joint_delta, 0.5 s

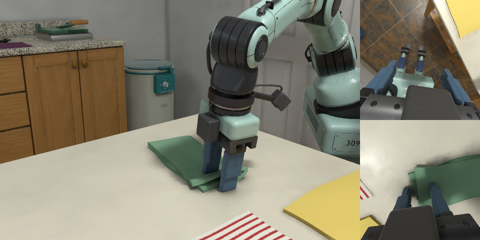R joints 9 44 -32 50 1 76 25, 428 -473 17, -13 -9 -99, -81 -56 15, 41. L joints -47 21 1 79 -20 89 48, 294 -40 252, 0 0 -100, 0 -100 0, 94. Torso joints 285. Camera 989 -483 299, -94 -9 -32, -10 99 0

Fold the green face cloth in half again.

R499510490493485514503477 L500501500499500501500500
